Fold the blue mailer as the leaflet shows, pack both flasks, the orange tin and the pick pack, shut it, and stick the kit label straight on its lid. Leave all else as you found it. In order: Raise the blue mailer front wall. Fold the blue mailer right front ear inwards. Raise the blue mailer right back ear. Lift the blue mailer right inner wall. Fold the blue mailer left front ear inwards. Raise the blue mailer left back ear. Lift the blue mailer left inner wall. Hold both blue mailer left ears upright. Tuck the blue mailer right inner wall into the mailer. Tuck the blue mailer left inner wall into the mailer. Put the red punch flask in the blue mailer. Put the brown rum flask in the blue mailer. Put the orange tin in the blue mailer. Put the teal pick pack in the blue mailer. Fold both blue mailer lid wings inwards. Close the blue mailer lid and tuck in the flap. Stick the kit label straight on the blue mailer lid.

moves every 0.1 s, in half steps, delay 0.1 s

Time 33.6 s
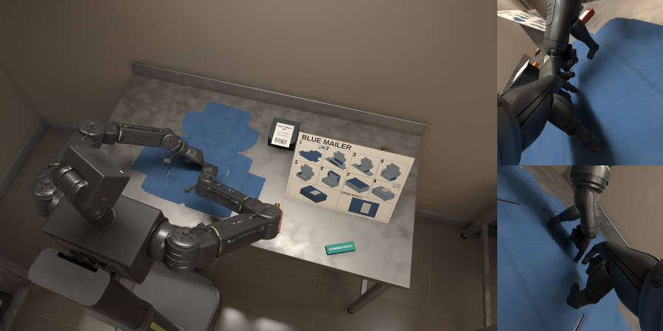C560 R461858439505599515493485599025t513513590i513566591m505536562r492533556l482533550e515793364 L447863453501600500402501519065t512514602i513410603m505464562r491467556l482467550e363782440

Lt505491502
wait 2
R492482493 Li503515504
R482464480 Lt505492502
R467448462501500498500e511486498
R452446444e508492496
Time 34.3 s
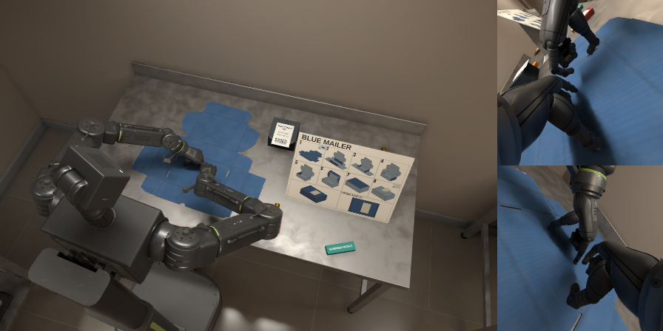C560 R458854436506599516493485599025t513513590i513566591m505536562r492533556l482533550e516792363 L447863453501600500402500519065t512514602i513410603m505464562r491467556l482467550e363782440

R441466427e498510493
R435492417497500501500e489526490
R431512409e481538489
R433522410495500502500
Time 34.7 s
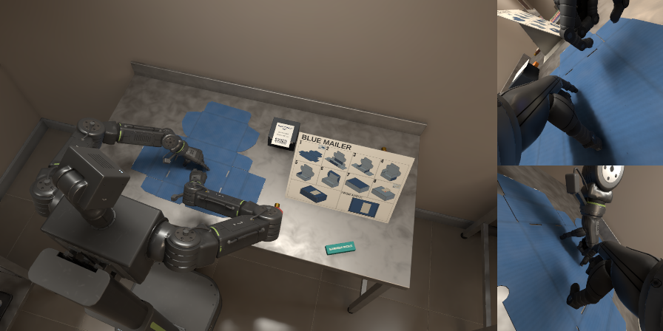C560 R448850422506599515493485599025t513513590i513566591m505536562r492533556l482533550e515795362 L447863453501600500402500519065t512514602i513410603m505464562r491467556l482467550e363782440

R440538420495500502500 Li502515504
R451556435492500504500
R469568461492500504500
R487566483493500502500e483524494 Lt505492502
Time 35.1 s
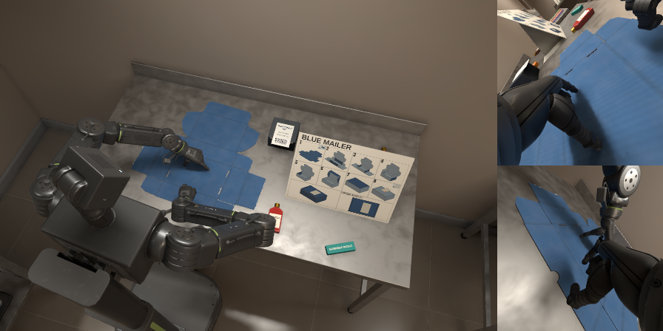C560 R440858410504599512493488599025t513513590i513566591m505536562r492533556l482533550e510803359 L447863453501600501402500519065t512514602i513410603m505464562r491467556l482467550e363782440

R496552499
R499534504
R501518509
R504508512
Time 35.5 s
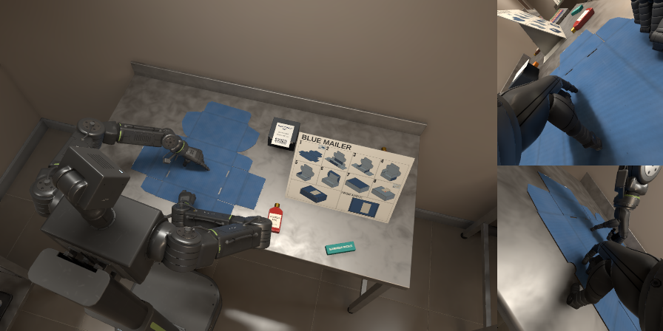C560 R439865410504599510493490599025t513513590i513566591m505536562r492533556l482533550e509805359 L447863453501600501402500519065t512514602i513410603m505464562r491467556l482467550e363782440

R506504517t501500500
R508504520
R510504521 Lt505493501
R510504521t501500501 Lt504493501
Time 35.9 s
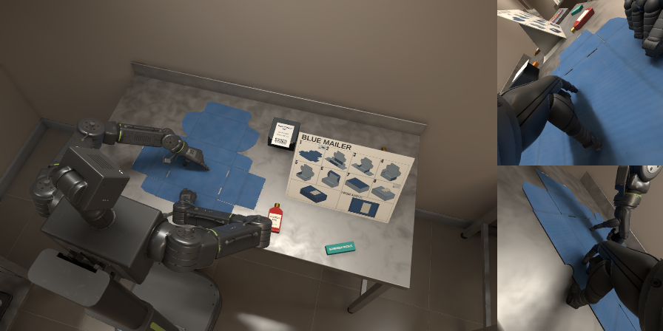C560 R440865413504599510493490599025t514513590i513566591m505536562r492533556l482533550e509804360 L446863453500600501402500519065t512514602i513410603m505464562r491467556l482467550e363782440

Lt504492502
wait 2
Rt498502500 Lt505491503
hold
Rt497502500 Lt505490503i504515504
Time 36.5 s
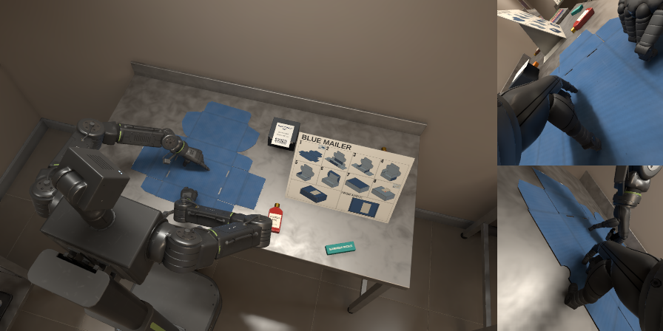C560 R441865414504599510493491599027t515512591i513566591m505536562r492533556l482533550e509804360 L447863453501600501402501519065t511514601i512410603m505464562r491467556l482467550e363782440

L493528495
R504506512503500499500t497503500
R506504517507500498500t497503500 Lt505491502
R506500517515500495500
R507498515522500491500t496505499
R506496513525500490500
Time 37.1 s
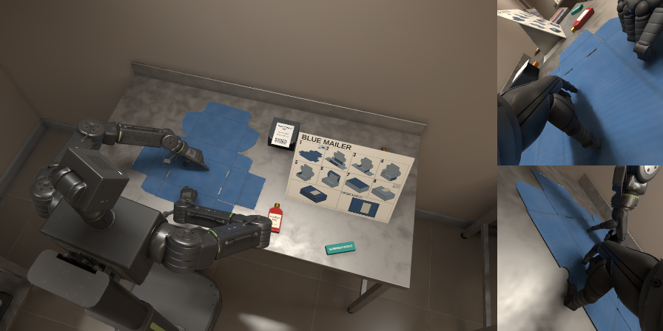C560 R441864414506599516493485599029t516509591i513566591m505536562r492533556l482533550e509805359 L446863453500600501402500519064t511513602i512409603m505464562r491467556l482467550e364782440

R505494510525500490500t495508498e495508492
R505492510525500490500t494508498e495510490
R504488512525500490500t493509497e495514485
R504482512525500490500t493510497e494520475
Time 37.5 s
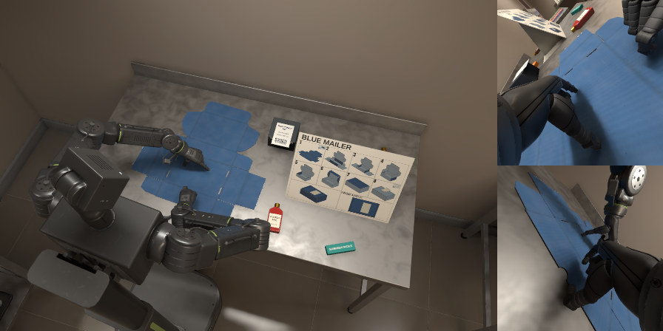C560 R441863415511595529492472596029t516509592i513566591m505536562r492533556l482533550e508807357 L446863453500600501402500519065t511513602i512409603m505464562r491467556l482467550e364782440

R506474513527500491500t493510496e493522466
R506470517522500491500t495510496e495520466 Li504515504
R509464522517500494500e498514470
R512460532508500496500t496509496e501508479 Li505515504
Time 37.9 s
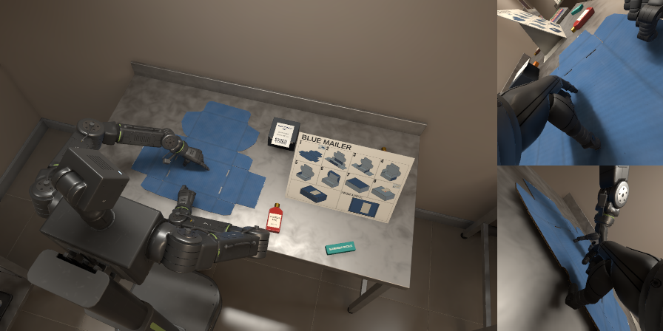C560 R441858415516590540490461591026t515512591i513566591m505536562r492533556l482533550e507810351 L446863453501600501402500518064t511513602i512410603m505464562r491467556l482467550e363782440

R513458539500500500500t496508496e507496494 Lt506491502
R517462547492500504500
R519468554488500504500
R521474554490500505500t499503499
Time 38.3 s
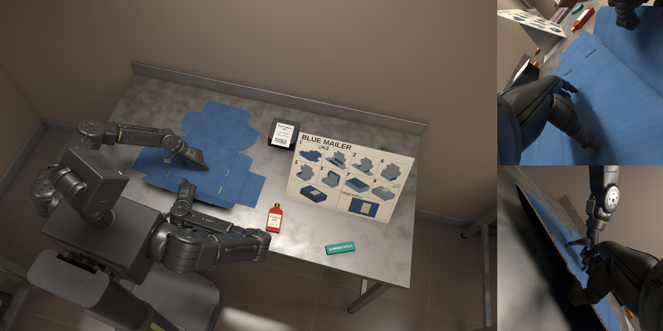C560 R443851421514592537491464593020t512519588i513566591m505536562r492533556l482533550e508809352 L446863453501600501402500518064t511513602i512410603m505464562r491467556l482467550e364782440

R520476550t500501500 L494530493
R525482543t501499501
R532488541t501498501 L495528492
R541496540497500501500t499498501
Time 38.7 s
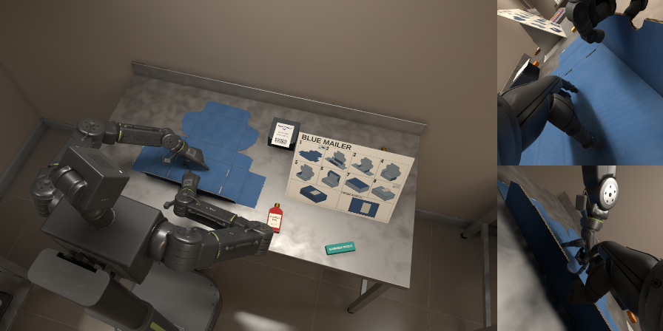C560 R447848428513593535491466594021t515517589i513566591m505536562r492533556l482533550e510806355 L446863453501600501402500518064t512513602i513410603m505464562r491467556l482467550e363782440

R546506538493500502500t498498501
R549516535488500504500t497498501e523472508
R550522531487500506500t497498501e523472508
R550526533485500505500t497498500 Lt504490503
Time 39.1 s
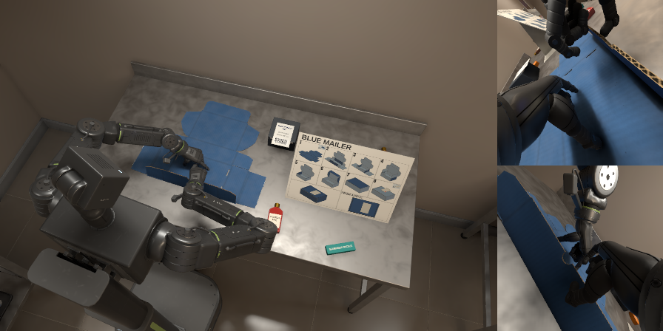C560 R454850433511595530491471595024t515514590i513566591m505536562r492533556l482533550e513802356 L446863453501600501402500518064t512513602i513410603m505464562r491467556l482467550e363782440

R546528532485500505500t496499500
R536530530483500506500
R526530527485500507500t497500500 L493528491
R519530524485500507500t498500500
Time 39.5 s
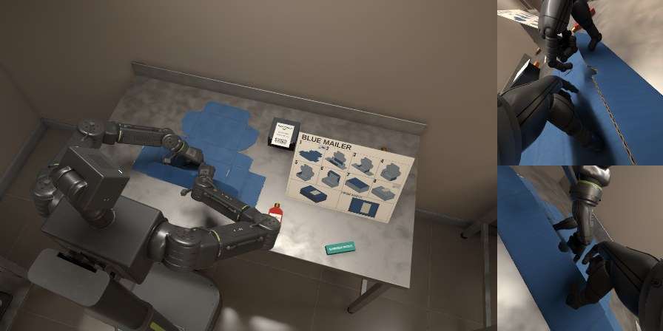C560 R460855438508598521492480598026t514512590i513566591m505536562r492533556l482533550e514799358 L447863453501600501402501518064t512513602i513411604m505464562r491467556l482467550e363782440

R514528520488500504500t499500500 Li503514503
R511526517490500503500t499501500 Lt505491502
hold
Li504514504
